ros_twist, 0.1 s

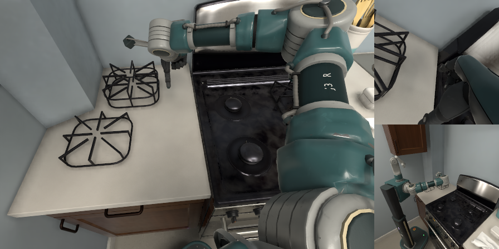R 628 -280 138, 3 -3 -100, 77 -64 4, 71, tips 15 -12 123, 15 104 124, 6 43 74, -10 40 66, -22 39 59. Base. Head -31 52. Camera 118 -43 555, 53 -31 -79, -51 -86 0

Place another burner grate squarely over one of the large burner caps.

twist: {linear: {x: 0.124, y: 0.196, z: 0.006}, angular: {x: 0.02, y: 0.00, z: 0.51}}
gripper: {position: 0.071}
thumb: {thumb_x: 0.000, thumb_y: 0.000, thumb_z: 0.000}
index: {index_x: 0.000, index_y: 0.000, index_z: 0.000}
middle: {middle_x: 0.000, middle_y: 0.000, middle_z: 0.000}
ring: {ring_x: 0.000, ring_y: 0.000, ring_z: 0.000}
little: {little_x: 0.000, little_y: 0.000, little_z: 0.000}
cmd_vel: {linear: {x: 0.000, y: 0.000}, angular: {z: 0.00}}
head: {pan: 0.00, tilt: 0.00}
